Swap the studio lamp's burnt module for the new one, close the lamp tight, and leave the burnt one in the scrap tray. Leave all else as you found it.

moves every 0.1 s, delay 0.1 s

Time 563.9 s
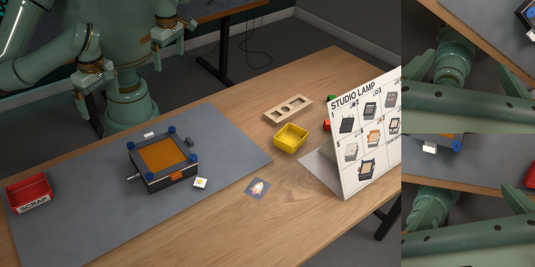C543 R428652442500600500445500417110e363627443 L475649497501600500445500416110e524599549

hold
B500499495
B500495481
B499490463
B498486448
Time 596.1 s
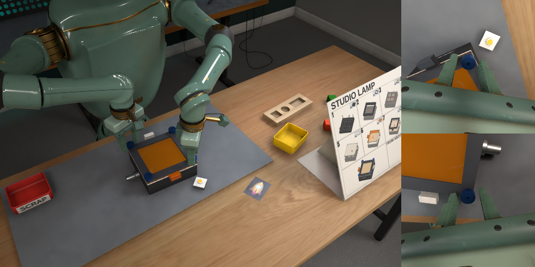C543 R446684434500600500429500430037e383608404 L495684421500600500474500403037e514625490

R500499501499562500500 L500500501499562500500
R500500501500562500500 L500500500499562500500
R500500500500561500500 L499500500499561500500
R500499500499561500500 L499500501499561500500
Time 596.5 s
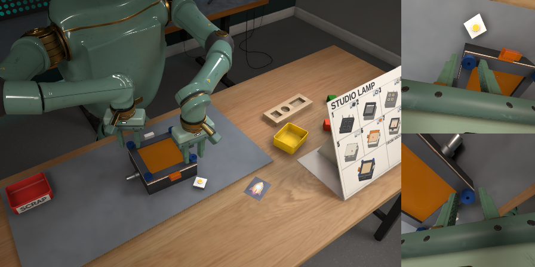C543 R446684434500600500401500512037e383613403 L495685421500600500408500460037e514630491

R500499501499562500500 L500499501499562500500
R500500501500561500500 L500500501499561500500
R499500500500561500500 L500500500499561499500e496506499
R499500500499561500500 L500500500499561499500
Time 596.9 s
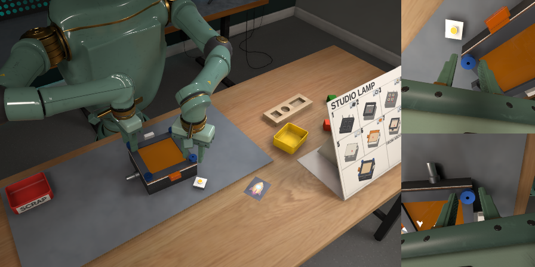C543 R446684434499600501447499585037e382618403 L495685421499600500411499546037e513635491

R500499501499561500500 L500500500499561500500
R500499501499561500500 L500501501499561500500
R500500500499561500500 L500500500499562500500
R500500500499562500500 L499499500499562500500
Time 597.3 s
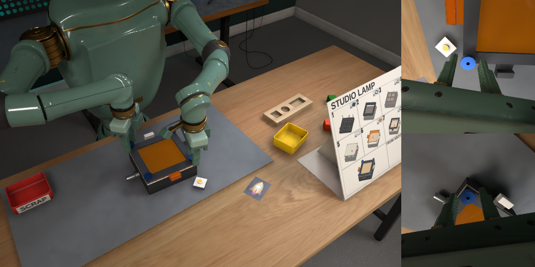C543 R446684434500600500533500594037e381623403 L495685421500600500480500598037e512638490

R500500501500561500500 L499499500499561500500
R500499501500561500500 L499500501498561500500
R500499500499562500500 L500500501498562500500
R500500500499562500500e500511501 L500500501499562500500
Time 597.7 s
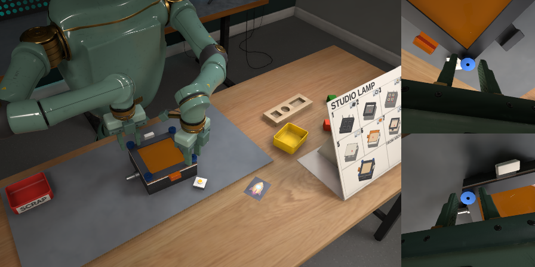C543 R446684434500600500594500534037e381629403 L495685421500600500564500577037e510642490

R500500501500561500500 L500499500499561500500
R500499501500561500500 L499500500499561501500
R500500501499561500500 L500500500499561500500
R500500501499557500500 L500500500499558500500
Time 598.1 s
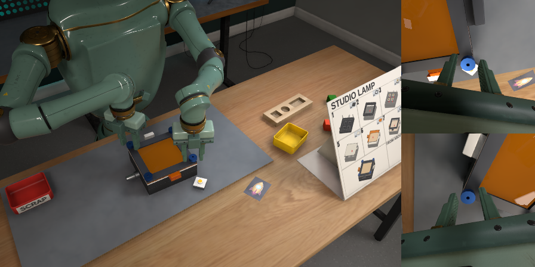C543 R446684434500600500585500448037e381634403 L495685421500600500600500499037e508645490

R499500500500537500500 L499499500499537500500
L499499501499514500500
R499499500500502500500
R500499501 L500500501500500500500
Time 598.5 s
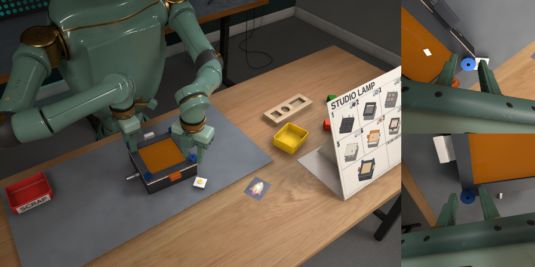C543 R446684434500600500555500416037e381638404 L495684421500600500590500456037e507646490

hold
hold
R500500501500492500463 L500499500500492500463
R500500501500482500500 L500499500500481500500
R500500500500464500500 L500499500501464500500
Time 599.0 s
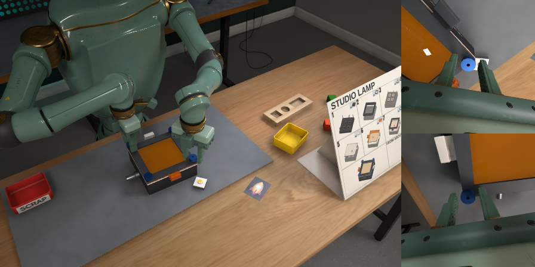C543 R446684434500600500558500419026e381638404 L495685421500600500591500459032e507646490

R500499500500449500500 L500499501501449500500
R499500500500441500500 L500499501501441500500
R499500500500438500500 L500499501501438500500
R499500500500438500500 L500499501502438500500
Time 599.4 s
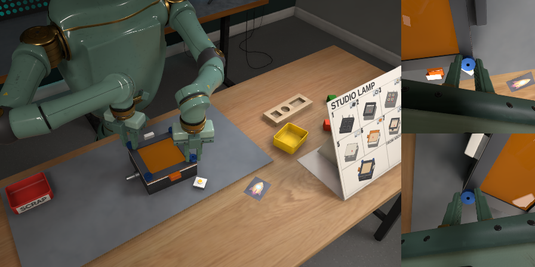C543 R446684434500600500596500472023e381633403 L495685421500600499597500524022e509644490

R500500501500439500500 L500499501502439500500
R500500501500439500500 L500499501502438500500
R499500501500439500500 L500499501502439500500
R499500501500439500500 L500499501502439500500
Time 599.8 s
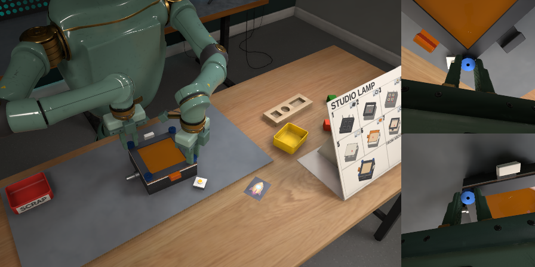C543 R446684434500600500582500558023e381627403 L495685421500600499541501591022e511641491

R499500501500439500500 L500498501502439500500
R499500501500439500500 L500498501502439500500
R499500501500439500500 L500498501502439500500
R499500501500439500500 L500498501502440500500
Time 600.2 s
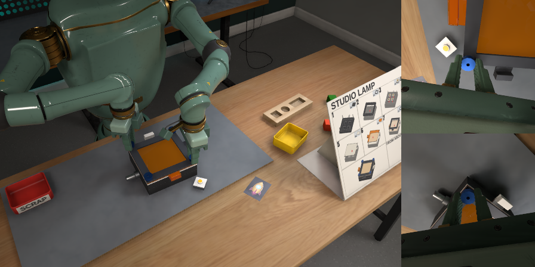C543 R446684434500600500506500600023e381622403 L495685421500600499454501589022e513637491

R499500501500438500500 L500498501502438500500
R499500501500439500500 L500498501502438500500
R499500501500439500500 L500498501502438501500
R499500501500439500500 L500498501501439501500
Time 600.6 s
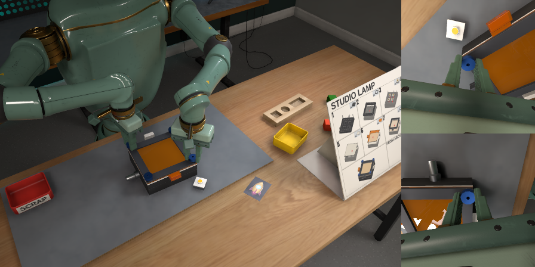C543 R446684434500600500426500567023e382617403 L495685421501600499402501521022e513633491

R499500501500439500500 L500498501501439500500
R499500501500439500500 L500498501501439500500
R499500501500439501500 L500498501501439501500
R499500501500439501500 L500498501501439501500
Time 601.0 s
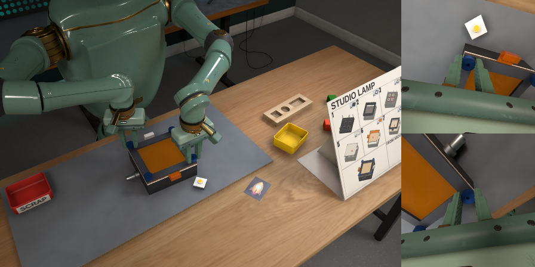C543 R446684434500600500401500485023e382612404 L495685421500600500422500437022e514629491

R499500501501439500500 L499497501501439500500
R499500501501438500500 L499497501501439500500
R499500501500443500500 L499497501501443500500
R499500501500463500500 L499497501501463500500
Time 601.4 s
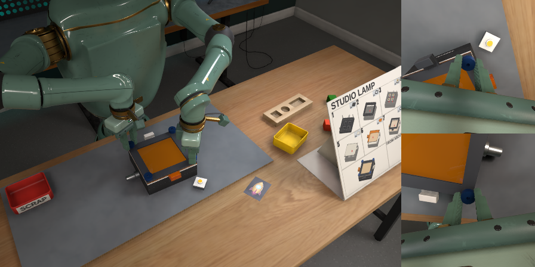C543 R446684434500600500449500414023e383608404 L495685421500600499500499400022e514624491

R499500501500486501500 L500497501501486500500
hold
R499500501500500500500
R499500501500501500515 L499498501500501500515
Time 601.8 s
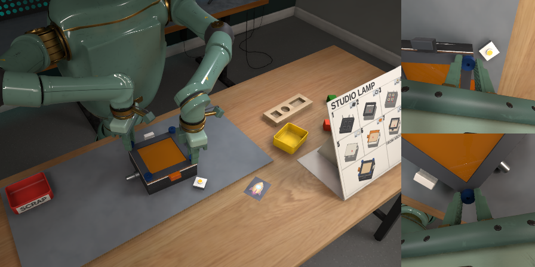C543 R446684434500600500480500402023e384606405 L495685421500600500532500405022e514622490

R499500501500508500500e502498501 L499498501500508500500
R500500500500518500500 L500498501501518500500
R501499500500535500500 L500500500500535500500
R500499500500549500500 L500500500500551500500
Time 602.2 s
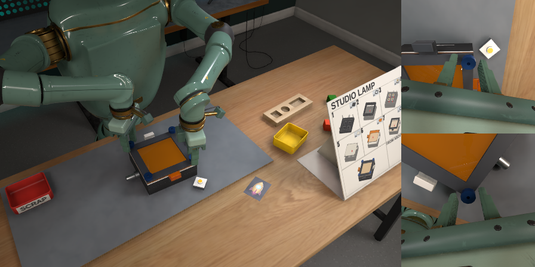C543 R446684434500600500468500405038e384606405 L495684421500600500521500402037e514623490

R499499501499556500500 L500500501499559500500
R499500501499558500500 L499500501499560500500
R500500500500558500500 L500501501499560500500
R500500500500558500500 L499500500499560500500e498508500
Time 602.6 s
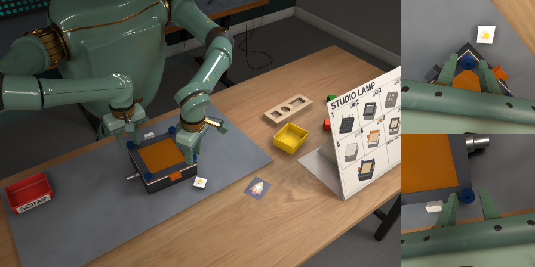C543 R446684434500600500411500454038e383610404 L495684421500600500444500417037e514628490

R500499500500558500500 L500500500499559500500
R500499501499558500500 L500500501499559500500
R500500501499558500500 L500500501499560500500
R500500500500558500500 L500500500499560500500
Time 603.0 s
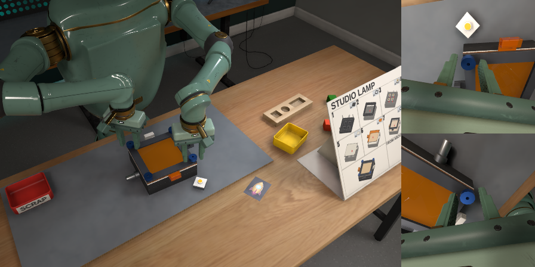C543 R446684434500600500407500536038e382614403 L495684421500600500401499489037e514632491

R500499500500558500500 L499500500499560499500
R499499500499558500500 L499500501499560499500
R500500501499559500500 L500499501499561500500
R500500501499557500500 L500500501499560500500
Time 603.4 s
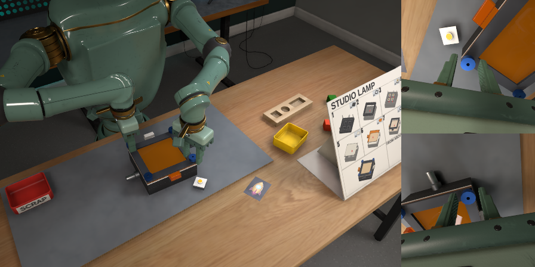C543 R446684434500600500466500594038e382619403 L495684421500600500428500570037e513636490

R500500500500558500500 L500500500499560500500
R500499500500558500500 L499500500499559500500
R500500501499559500500 L500500500499560500500
R500500501499558500500 L500500501499560500500
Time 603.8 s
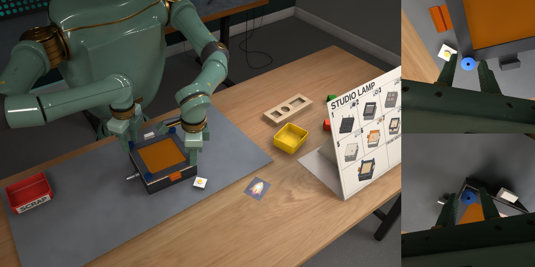C543 R446684434500600501548500588038e381624403 L495684421500600500507500600037e511640490

R500500501499558500500 L500499500498561500500
R499499500500557500500e500510501 L499499500498560500500
R499499501500558500500 L499500500499560500500
R500500500500555500500 L499500501499557500500
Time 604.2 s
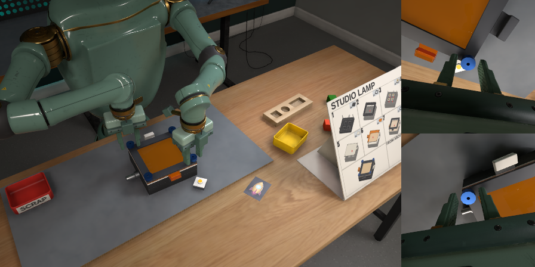C543 R446684434500600500597500523038e381629403 L495684421500600500581500558037e509643490

R500500500500535500500 L500500501499536500500
R500499501500513500500 L500499500500513500500
R500499501 L500500500500502500500
hold
